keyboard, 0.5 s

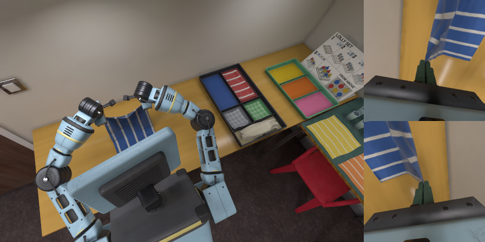R -170 887 569, -12 95 29, -38 -31 87, 1. L -380 885 473, -12 95 28, 38 31 -87, 2. Base. Camera 1943, 4 89 46, 100 -4 0

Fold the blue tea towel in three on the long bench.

R> a7 f33 w18 k2 l1 x1 L> a10 f33 w18 k2 l1 x2
